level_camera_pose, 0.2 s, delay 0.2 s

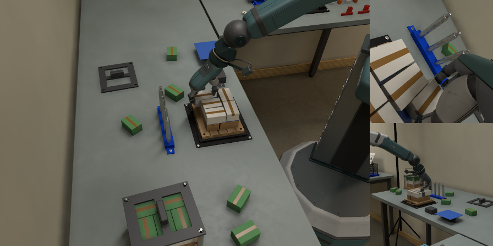R 55 690 773, 5 97 23, -91 14 -38, 37, tips 15 11 124, 15 82 125, 6 44 63. Base. Camera 769, 0 72 69, 100 1 0
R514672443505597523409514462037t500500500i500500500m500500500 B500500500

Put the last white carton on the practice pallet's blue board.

R514673443505597523409514462042t500496500i500504500
